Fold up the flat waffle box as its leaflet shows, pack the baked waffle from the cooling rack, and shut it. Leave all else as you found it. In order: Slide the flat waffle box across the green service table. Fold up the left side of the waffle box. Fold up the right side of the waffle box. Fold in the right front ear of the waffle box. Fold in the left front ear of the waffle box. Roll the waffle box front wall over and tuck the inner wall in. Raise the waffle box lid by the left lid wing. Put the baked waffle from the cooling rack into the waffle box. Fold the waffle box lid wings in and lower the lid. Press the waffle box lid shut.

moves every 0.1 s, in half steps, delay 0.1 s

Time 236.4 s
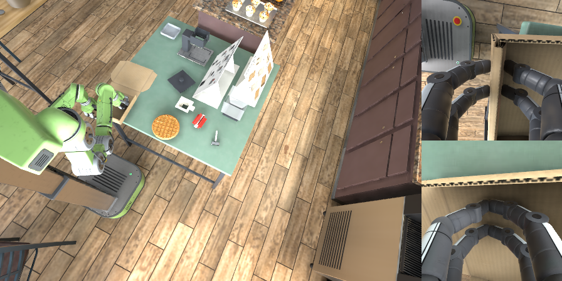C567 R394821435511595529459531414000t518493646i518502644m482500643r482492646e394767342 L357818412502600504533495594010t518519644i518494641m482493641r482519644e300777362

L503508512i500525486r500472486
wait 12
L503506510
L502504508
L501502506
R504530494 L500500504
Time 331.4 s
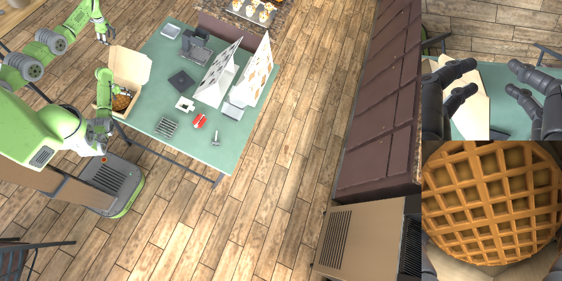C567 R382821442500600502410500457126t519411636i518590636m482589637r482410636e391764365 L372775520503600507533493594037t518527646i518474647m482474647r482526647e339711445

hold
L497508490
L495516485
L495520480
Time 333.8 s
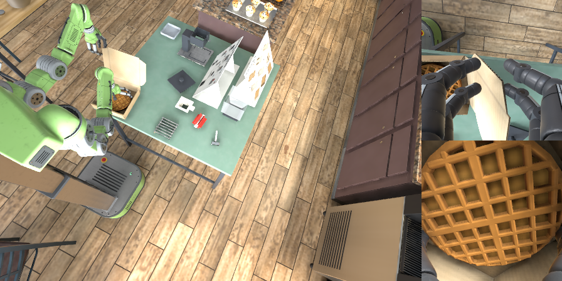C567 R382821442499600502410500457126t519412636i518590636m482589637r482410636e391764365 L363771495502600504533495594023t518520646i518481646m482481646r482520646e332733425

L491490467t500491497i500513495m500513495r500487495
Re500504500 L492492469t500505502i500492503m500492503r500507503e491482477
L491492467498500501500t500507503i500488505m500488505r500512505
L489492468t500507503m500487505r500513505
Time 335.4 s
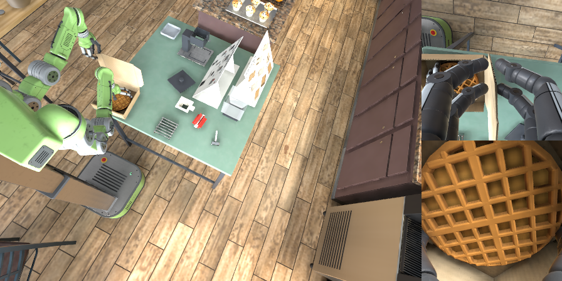C567 R382821442499600502410500457126t519411636i518590636m482589637r482410636e391765365 L359768483501600501533498594005t518510646i518489647m482489647r482513647e328730416

Lt500495500i500505500m500505500r500495500
Lt500497500i500505500m500505500r500494500
Lt500497498i500505497m500505497r500494497
Lt500490494i500517491m500516491r500483491
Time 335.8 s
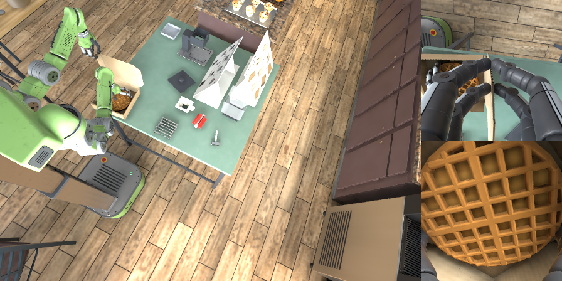C567 R382821442500600502410500457126t518411636i518590636m482589637r482410636e391765365 L359768484501600502533498594000t518506647i518492647m482493647r482509648e328730416

Lt500481488i500528481m500528481r500471481
Lt500476484i500534475m500535475r500465475
Li500534476m500534476r500465476
Li500533477
Lt500477486
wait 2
Rt500522509i500466513m500476510r500525511
R502502495t500518508i500473511m500480509r500520509
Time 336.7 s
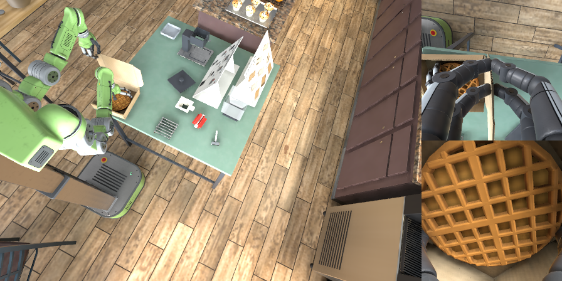C567 R382821442500600502410500457126t519412636i518590636m482588637r482410636e391765365 L359769483501600501533498594000t518504645i518495645m482494645r482507646e328730416

R502500495t500506503i500491505m500494504r500506504e502504499 Le498484496
R501500497t500499500i500501500m500501500r500499500
Rt500498499i500501499m500501499r500498499
R501500497t500498498i500501498m500501498r500498498
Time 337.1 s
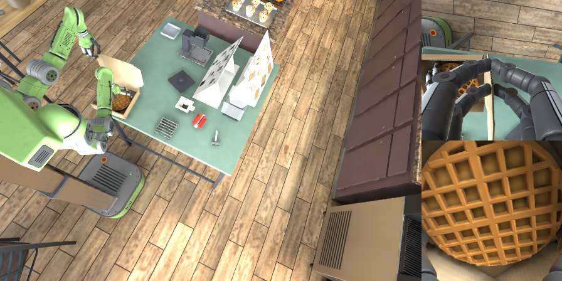C567 R382821442500600502410500457126t519409635i518592635m482591636r482408635e391765365 L359768484501600502533498594000t518504645i518495645m482495645r482507646e328728416

Rt500498497i500502498m500502498r500497498
Rt500496496i500504497m500505497r500495497
Ri500506497r500494497
Rt500498499i500504498m500503499r500497499
Rt500499500i500504498m500503499
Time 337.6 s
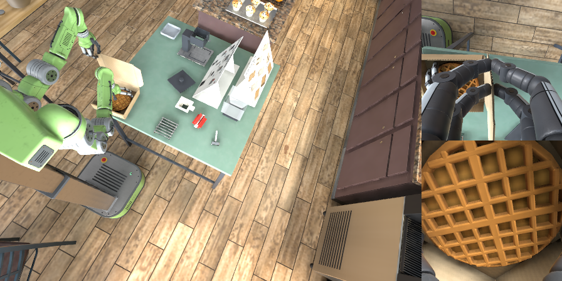C567 R382821442500600501410500457126t519406631i518596633m482595633r482403632e391765365 L359768484501600501533498594000t518504645i518495645m482495645r482507646e328728416

Rt500496497i500504497m500505497r500497498
R499498498t500495497
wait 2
R501496497m500501499r500499499
R501488497
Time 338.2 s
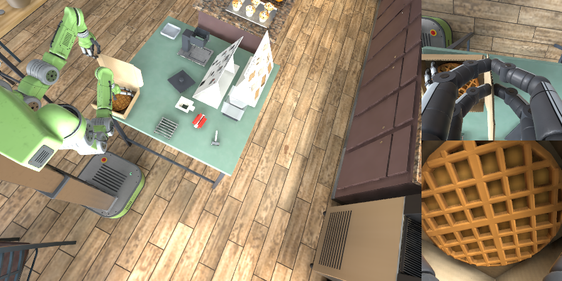C567 R382821442500600501410500457126t519401629i518598631m482600630r482400630e391765365 L359768484501600501533498594000t518504645i518495645m482495645r482507646e328728416

R501480497
R501474497
R501472497
R501470497
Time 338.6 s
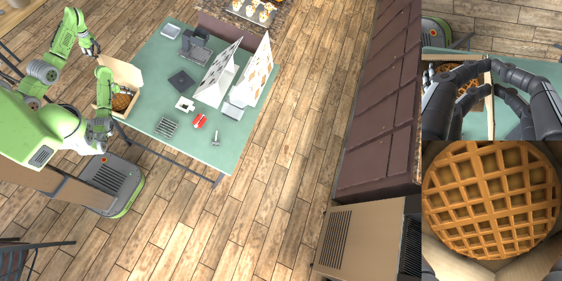C567 R382817442500600502410500457126t519400629i518598631m482600630r482400630e391765365 L359768484501600501533498594000t518504645i518495645m482495645r482507646e328728416

R504464498t499502501i500497502m500497502r500503502
R506458499500496500500t499504503i500494503m500494503r500506503
R508452498500492500500t500507505i500492505m500492505r500508505
R513446498500488500500t500511509i500488508m500488508r500512508
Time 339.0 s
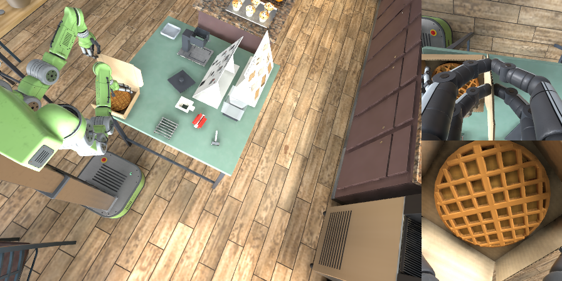C567 R383810442500600502410500456126t518402630i518596632m482597632r482403632e392763366 L359768484501600501533498594000t518504645i518495645m482495645r482507646e328728416

R515442499500488500500t500512509i500488508m500488508r500512508
R519442498499490498500t500510508i500488508m500490507r500511507
R522440496497488499500t500510507i500488507m500488507r500512507
R529438500498484501500t500510506i500489505m500488506r500511506
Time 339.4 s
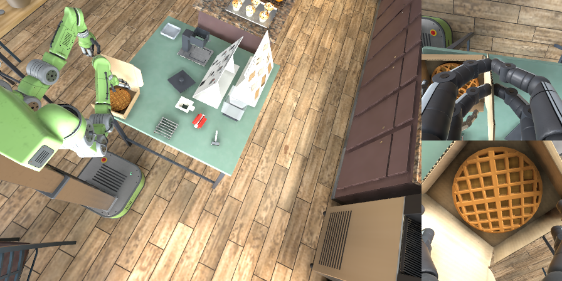C567 R386798442500600502414501449126t518415640i518583641m482584640r482416640e392758367 L359768484501600501533498594000t518504645i518495645m482495645r482507646e328728416

R534438502500480500500t500510505i500489504m500488505r500510505
R541438503500476500500t500508503i500491502m500490503r500510503
R546438504499476498500t500507502i500489501m500490501r500511501
R547440506499478498500t500506500i500488500m500487500r500512500
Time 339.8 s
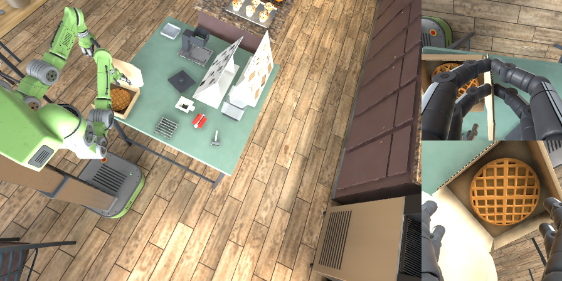C567 R393785442499600502423500437126t518427646i518570646m482571646r482428646e395749369 L359768484501600501533498594000t518504645i518495645m482495645r482507646e328728416

R547440506500478500500t500506500i500489500m500489500r500511500
R547440506500476500500t500508500i500489500m500489500r500511500
R546442504500476500500t500509500i500488500m500488500r500511500
R545444505500476500500t500509500i500488500m500488500r500511500
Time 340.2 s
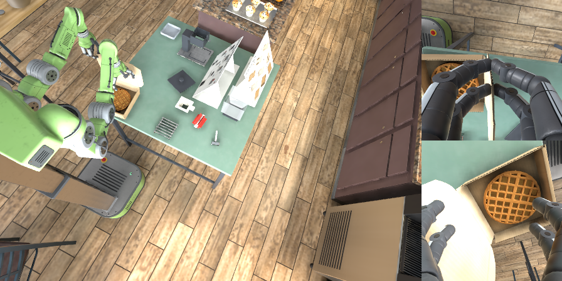C567 R403772444499600502435500424106t518435647i518557647m482558647r482442647e399737371 L359768484501600501533498594000t518504645i518495645m482495645r482507646e328728416

R545442507500476500500t500509500i500489500m500489500r500511500
R546448509499478498500t500509500i500488500m500488500r500511500
R543456511501480497500t500509500i500488500m500488500r500512500
R538468515502482499500t500509500i500488500m500488500r500512500
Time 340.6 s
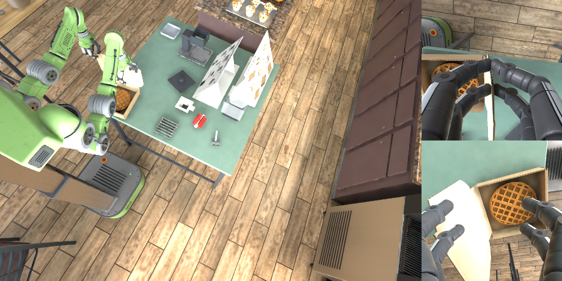C567 R413761446498600501449500414080t518447647i518543647m482544647r482455647e403725374 L359768484501600501533498594000t518504645i518495645m482495645r482507646e328728416

R534478519502488499500t500510500i500494500m500490500r500512500
R529488524502490499500t500510500i500495500m500495500r500505500
R528494526502492499500t500510500i500495500m500495500r500505500
R526498527502492499500t500512500m500496500r500504500
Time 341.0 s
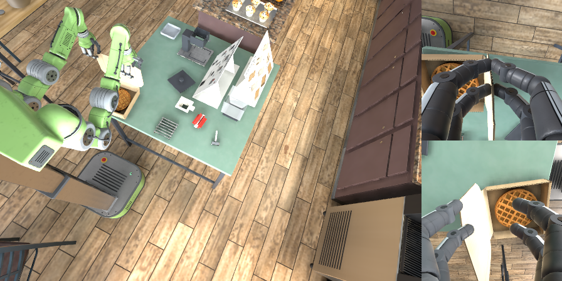C567 R421756451499600501459500409056t518460647i518532647m482532647r482468647e408719380 L359768484501600501533498594000t518504645i518495645m482495645r482507646e328728416

R525498528502490499500t500512500i500495500m500495500r500505500
R527500529504490498500t500507498i500488497m500488497r500512497
R526500527504492498500t500502500i500498500m500498500r500502500
R516500515t500501500
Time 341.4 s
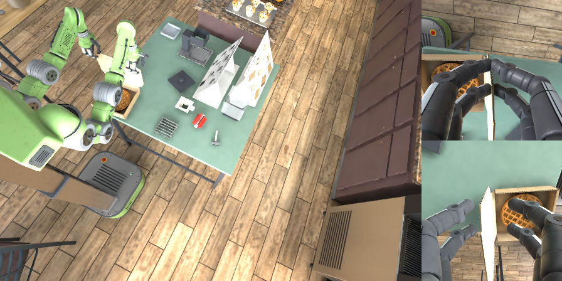C567 R427756458499600502465501406035t518472646i518524646m482523646r482476646e411718387 L359769484501600501533498594000t518504645i518495645m482495645r482507646e328728416

hold
hold
Rt500501500
hold
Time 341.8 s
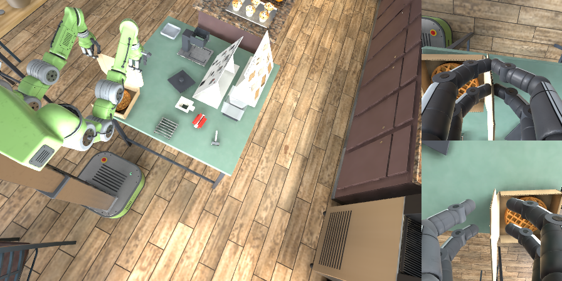C567 R428756459500600502466502406037t518473647i518526647m482526647r482474647e411718387 L359768484501600501533498594000t518504645i518495645m482495645r482507646e328728416

hold
R501500497
hold
hold
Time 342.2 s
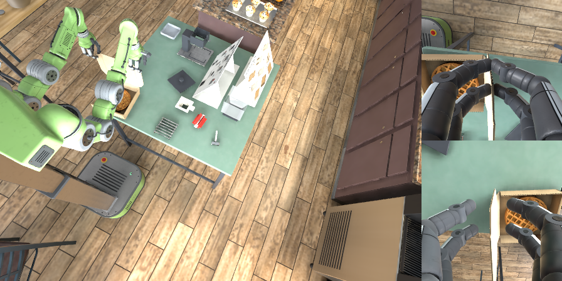C567 R428756459500600502466502406037t518473647i518526647m482526647r482473647e411718387 L359769484501600501533498594000t518504645i518495645m482495645r482507646e328728416

hold
R498512496t500502499i500496499m500496499r500504499
R498524496t500507498i500490497m500490497r500511497
R499528498t500501499i500497499m500498499r500503499
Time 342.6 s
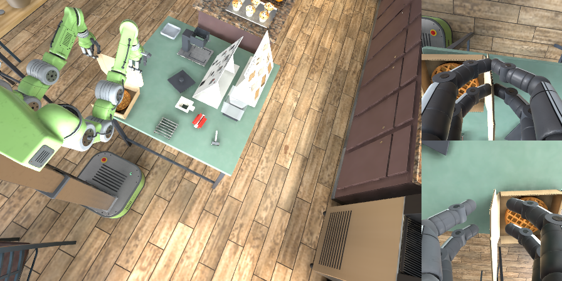C567 R428759459500600502466502406032t518476646i518523646m482523646r482477646e411720387 L359768484501600501533498594000t518504645i518495645m482495645r482507646e328728416

R499526498t500508498i500488497m500489497r500512497
R499526498t500499502i500502502m500502502r500498502
R499526498t500501500i500498500m500498500r500503500
R499526498t500509498i500487496m500487496r500513496
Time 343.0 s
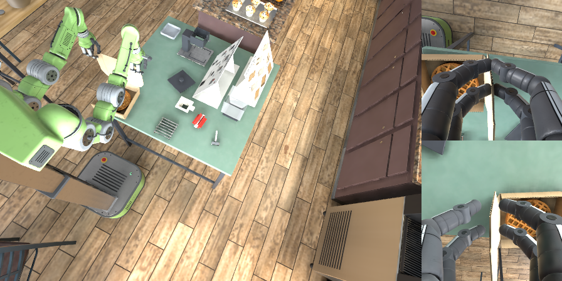C567 R428764459500600502466502406023t518479646i518518645m482518645r482482645e411723387 L359768484501600501533498594000t518504645i518495645m482495645r482507646e328728416

R498524496t500501500i500499500m500499500r500501500
R498514496t500507498i500490497m500490497r500510497
Rt500496502i500509503m500509503r500491503
hold
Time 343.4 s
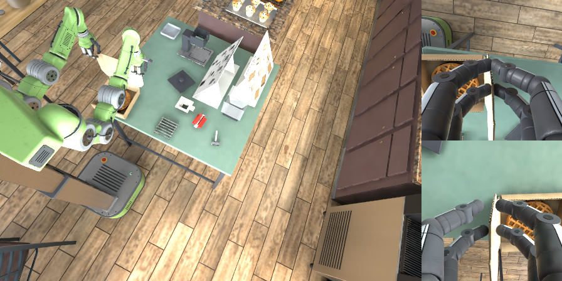C567 R428769460500600502466502406011t518484644i518511644m482511644r482489644e411727386 L359768484501600501533498594000t518504645i518495645m482495645r482507646e328728416

Rt500498502i500503503m500504503r500497503
Rt500503501i500498501m500498501r500502501
hold
Rt500505500i500495500m500495500r500505500
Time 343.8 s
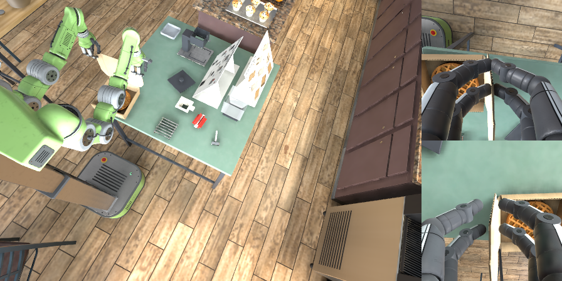C567 R428769459500600502466502406015t518484647i518515646m482515646r482486647e411727386 L359768484501600501533498594000t518504645i518495645m482495645r482507646e328728416

Rt500505500i500495500m500496500r500505500
Rt500505500m500496500r500505500
Rt500505500i500495500m500495500r500505500
Rt500505500i500495500m500495500r500505500
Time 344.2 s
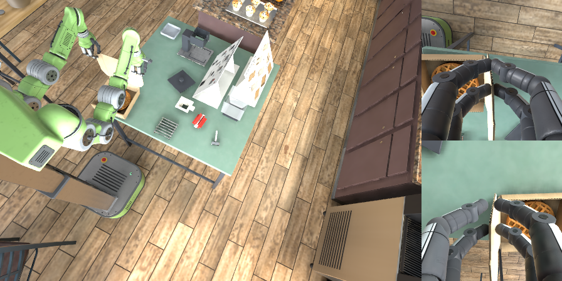C567 R428769459500600503466502406004t518490647i518510647m482511646r482491647e411727386 L359768484501600501533498594000t518504645i518495645m482495645r482507646e328728416

Rt500505500i500495500m500495500r500505500
Rt500505500i500496500m500495500r500500499
Rt500503498i500495497m500495497r500506497
Rt500510494i500484491m500483491r500518491
Rt500519488i500472482m500472482r500530482
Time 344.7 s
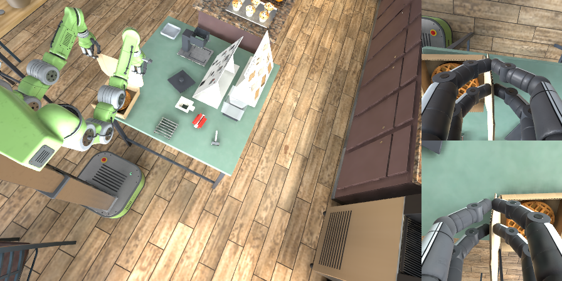C567 R428769459500600502466502406000t518494646i518505646m482507646r482493646e411727386 L359768484501600501533498594000t518504645i518495645m482495645r482507646e328728416

Rt500524485i500466476m500466476r500536475
hold
hold
Rr500535476
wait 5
R501496497
hold
hold
hold
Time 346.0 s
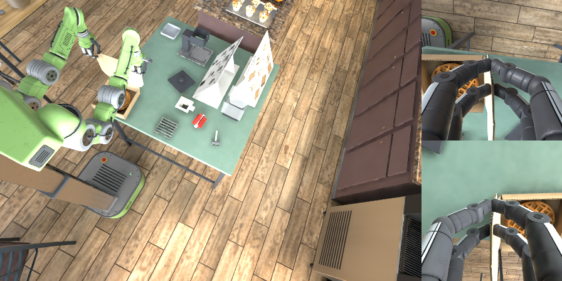C567 R428768460500600502466502406000t518495645i518505645m482506645r482494646e411727386 L359768484501600501533498594000t518504645i518495645m482495645r482507646e328728416

R499498494501510502500 L498498492502488499500
R497498490503522501500 L497498488502478499500
R496496487503528501500 L496498487502472499500e496502491
R494496487502528499500 L496498487503472496500
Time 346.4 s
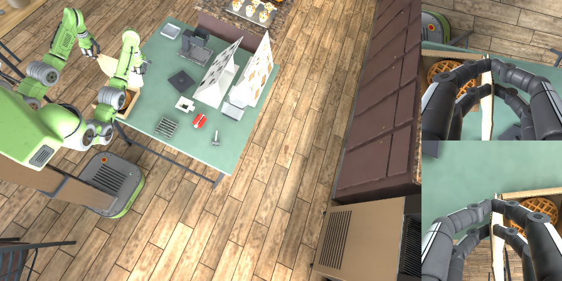C567 R428769459499600504457503410000t518495645i518505645m482506645r482494646e411728385 L359768483501600502523497597000t518504645i518495645m482495645r482507646e328729415

R494498487502528499500 L496500487503472496500
R494498487503528501500 L496502487502472499500
R496498487503528501500 L498500487502472499500
R496498487503528501500 L498498487501472497500
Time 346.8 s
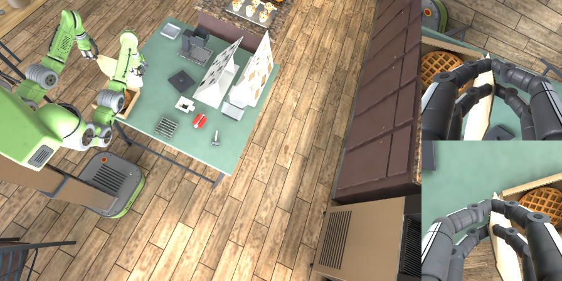C567 R426768456501600505437505422000t518495645i518505645m482506645r482494646e409731382 L358769480502600505499495600000t518504645i518495645m482495645r482507646e326731411

R494498487503528501500 L498498486501472497500
R494498487503528501500 L498498486502472499500
R493500486503530501500 L497500484502472499500
R492500484503528501500m500466477 L498500481501472497500
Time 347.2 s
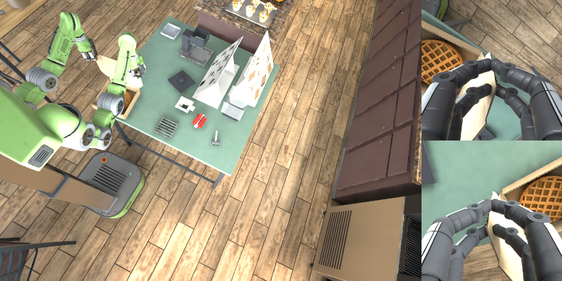C567 R425768455501600507424506435000t518495645i518505645m482507645r482494646e409734381 L358768478502600506482494598000t518504645i518495645m482494645r482507646e326733409

R492500484503528501500 L498500481501470497500
R490498485503530501500 L499498480501470497500
R490498485503530501500 L502498481501472497500
R491500486504528503500 L502500481501472497500
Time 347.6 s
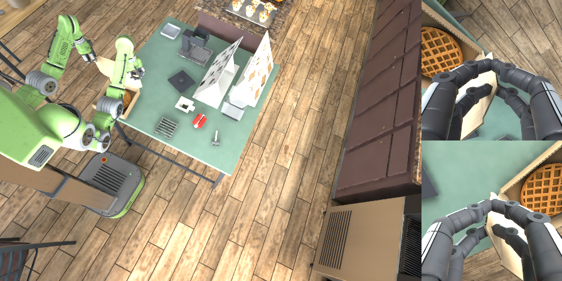C567 R424768452503600509412507452000t518495645i518505645m482507646r482493646e407737378 L357769475503600508461494592000t518504645i518495645m482494645r482508646e325736406

R489500487504528503500 L502500481500472496500
R488500488504528503500 L503500483500472496500e497506488
R485500487504528503500 L505500482501470497500
R485500487504530503500 L505502482501470497500
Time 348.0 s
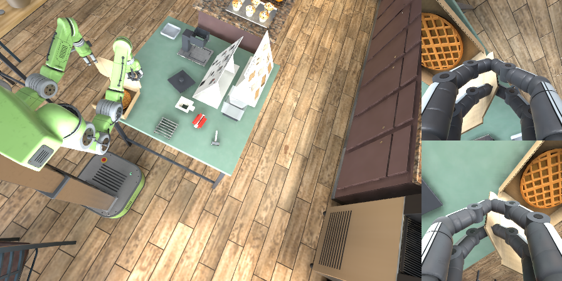C567 R422769450503599511405507471000t518495645i518505645m482507646r482493646e406740375 L358769472504599509444494582000t518504645i518495645m482494645r482508646e324738403

R485498487502530504500 L505502482502472495500
R484498490502528504500 L505502482502472495500
R484500490504528503500 L505502482500472496500
R484500490504528503500 L507500483500472496500e500504491
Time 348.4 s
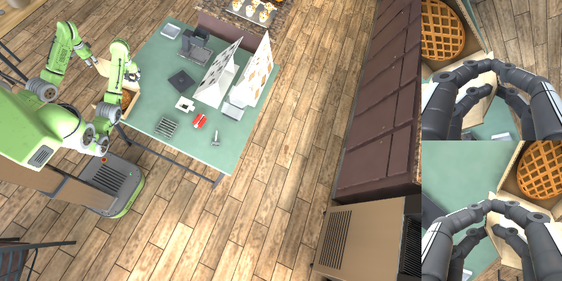C567 R419769448504599512401505491000t518495645i518505645m482507646r482493646e405742373 L358769469504599512427495569000t518504645i518495645m482495645r482508646e323741400

R484502490504528503500 L509500482500472496500
R483502493504528505500 L509502482500472496500
R481502493504528505500 L509502482500472496500
R481500493504528505500 L509502482500472496500
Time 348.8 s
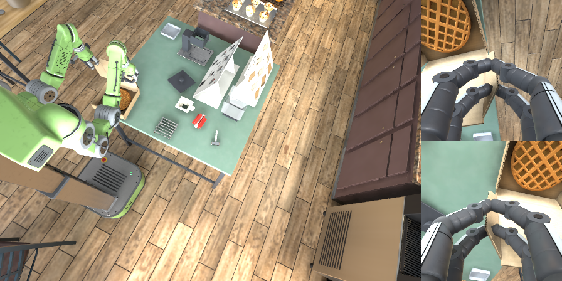C567 R417769446505599514401503513000t518495645i518505645m482507646r482493646e403745371 L360769466504599513415497552000t518504645i518495645m482495645r482508646e323742398

R481500493504528503500 L510502484502472495500
R480500494504526503500 L512502483502474495500
R480500496504526505500 L512502483499474494500
R480500496504526505500 L513502485499472494500
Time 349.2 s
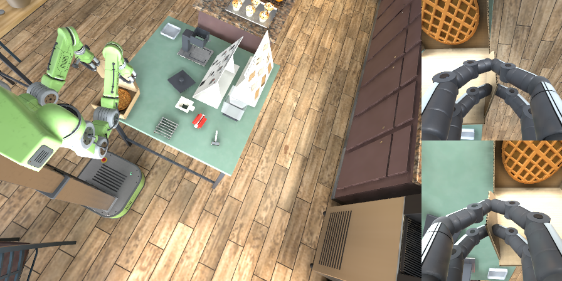C567 R413770445507599516406501535000t518495645i518505645m482506646r482493646e401747369 L362770463505599515405500531000t518504645i518495645m482495645r482508646e323746396

R480500496503526505500 L514502487499472494500
R483500497503528505500 L514502487500474496500
R483498497504528505500 L514502487500474496500
R482498500504524505500 L513504489499474494500
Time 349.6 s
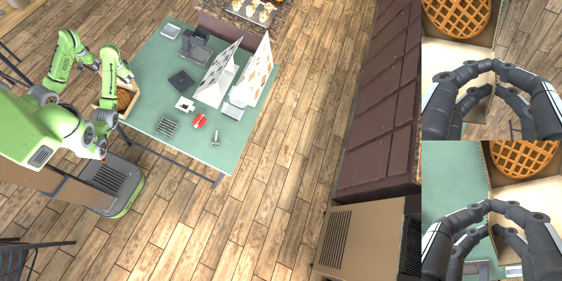C567 R410770445507598516416497554000t518495645i518505645m482506645r482493646e400748368 L364770461505598517401503511000t518504645i518495645m482495645r482508646e324748395

R488498499504514503500 L509502491500484496500m500533477
R493498499
hold
hold
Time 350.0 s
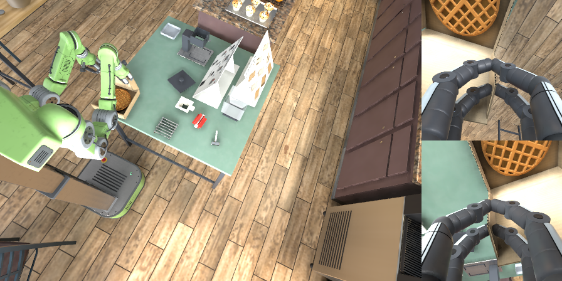C567 R409770445507598517420496559000t518495645i518505645m482506645r482493646e399749368 L365770460505598517400505503000t518504645i518495645m482495645r482508646e324749394

R495500494504500500500 L503504492504500498500
R492504488508502498500 L503506488507500497500
R490508485510502497500e494522474 L504508480509500496500e491522477
R490508483512504497500 L505510478509498496500
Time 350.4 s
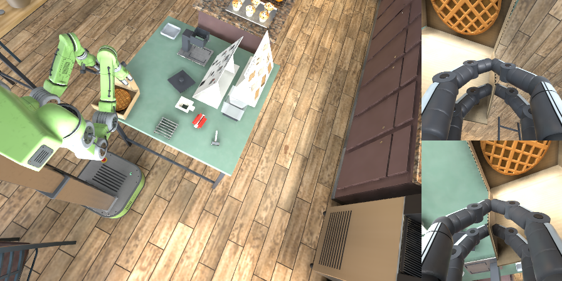C567 R409771444509597521421494561000t518495645i518505645m482506645r482493646e399752366 L365771459506598521400506503000t518504645i518495645m482495645r482508646e323751393

R490508483512504497500 L507512477511498495500
R490510483513504498500 L506514480513498494500e486528471
R490512485514502498500e494526465 L506514480511500495500
R492512484513502496500 L506516480511500495500
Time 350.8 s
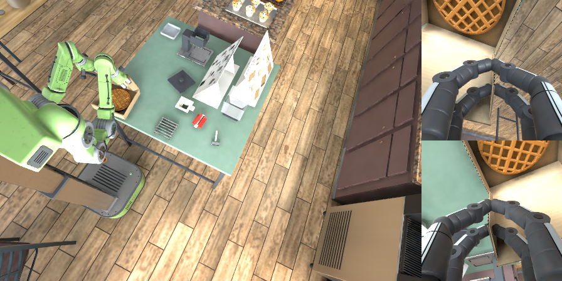C567 R407773440512595530423490563000t518495645i518505645m482506645r482493646e397759358 L365773455510595530400510501000t518504645i518495645m482495645r482508646e320757385

R494512483512500497500 L504514480511502495500
R496512482512498497500 L504516480511504495500
R494514483513498496500 L502516481512504497500
R494514483513498494500 L502518481512504497500
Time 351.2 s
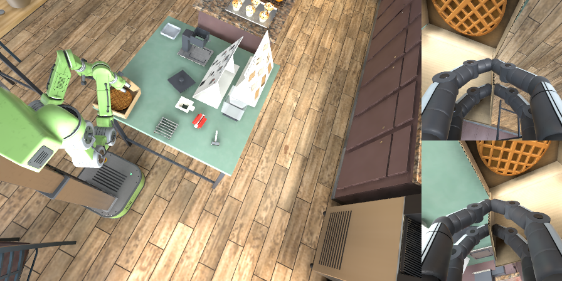C567 R407775437515592537423487562000t518495645i518505645m482506645r482493646e397763352 L365775452513592538401513502000t518504645i518495645m482495645r482508646e317762381

R494516483511498495500 L500520482512504497500
R494514483512498497500 L500518482511504495500
R496514482513498496500 L501518484513504494500
R494516483513500494500 L503520483512504497500
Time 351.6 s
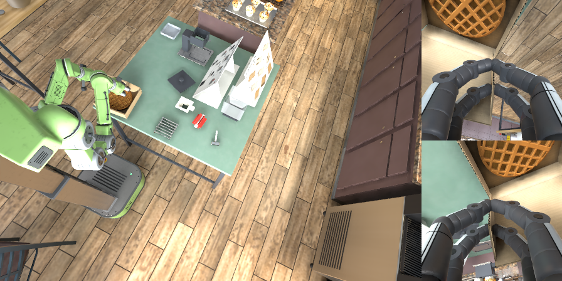C567 R406778434518587545423484561000t518495645i518505645m482506645r482493646e396768344 L365778449516588545401516504000t518504645i518495645m482495645r482508646e312767374

R495516485513500494500 L503520483512504497500
R493514486513498494500 L501520484512504497500
R493516486511498495500 L499520485512504497500
R493516486512498497500 L502520486513504496500
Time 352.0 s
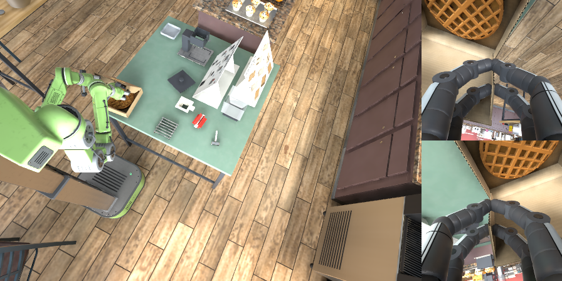C567 R406782431522582553422482560000t518495645i518505645m482506645r482493646e395772334 L365782446519583553402518507000t518504645i518495645m482495645r482508646e306771368

R494516487513498496500 L502522486513502496500
R494516487513498494500 L502520486511502495500
L504514489505504497500
R496502497504498498500
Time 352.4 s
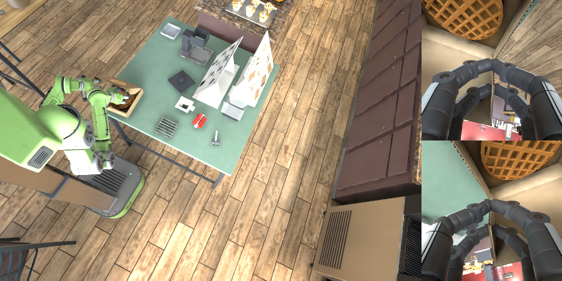C567 R405785428525577559422480559000t518495645i518505645m482506645r482493646e396775325 L364785444522577560403521509000t518504645i518495645m482495645r482508646e299773362

L504504498500502500500
hold
hold
R496506495505498497500 L504510494504502500500
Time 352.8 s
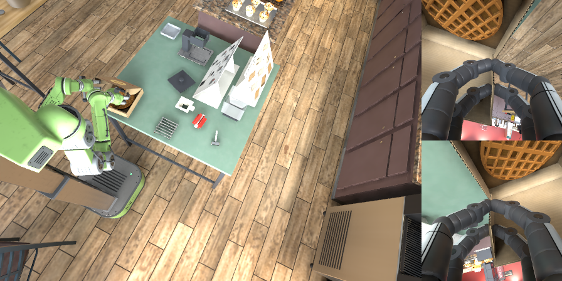C567 R405785428525576560422480559000t518495645i518505645m482506645r482493646e396775323 L364785443522577560403521510000t518504645i518495645m482495645r482508646e298773361

R496514491509498496500 L504518489510504497500
R494518487511498495500 L501522488512504497500
R494518487513498494500 L498522487512502497500
R492520488513498494500 L498522486513502496500
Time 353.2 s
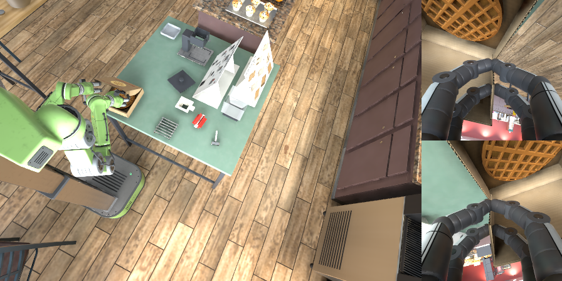C567 R405789426527571565421478557000t518495645i518505645m482506645r482493646e397776315 L364789442524571566403522512000t518504645i518495645m482495645r482508646e291773357

R493520490513498494500 L498524486513502496500
R493520490513498494500 L498524486512502497500
R495520489513498494500 L498522486512502497500
R494520487513498494500 L498522487513502496500
